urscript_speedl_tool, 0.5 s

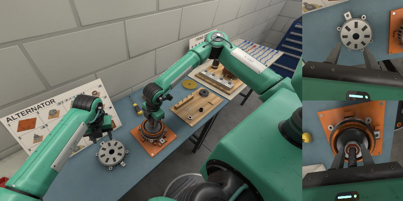R 14 604 434, 0 100 0, 65 0 -76, 39. L -205 551 311, 0 100 -1, 96 0 28, 56. Base. Camera 700, 1 71 70, 100 -1 0

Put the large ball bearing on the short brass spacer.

speedl(in_tool([-0.001, -0.001, 0.006, 0.00, 0.00, 0.00]), a=5) # right
rq_move(254) # right
speedl(in_tool([0.000, 0.000, 0.000, 0.00, 0.00, 0.00]), a=5) # left
rq_move(125) # left
set_base([0.000, 0.000, 0.000])
